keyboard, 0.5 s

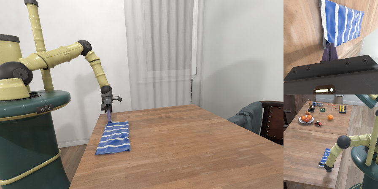R -219 309 740, 17 75 -64, 26 -66 -70, 2. Camera 339, -1 21 98, 100 5 0

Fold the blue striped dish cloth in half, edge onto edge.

> d6 r23 s5 k1 q5 j5 z2
